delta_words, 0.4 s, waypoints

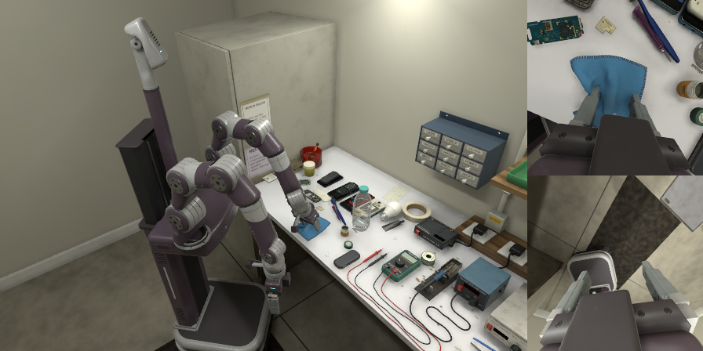R -43 1002 750, 0 100 0, -21 0 -98, 94. L 108 1011 1103, 27 91 31, 77 -1 -64, 55. Camera 1030, -5 56 83, 100 9 0

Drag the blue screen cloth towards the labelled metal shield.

R right 0 L down 3 away 1 cw 2 open 26
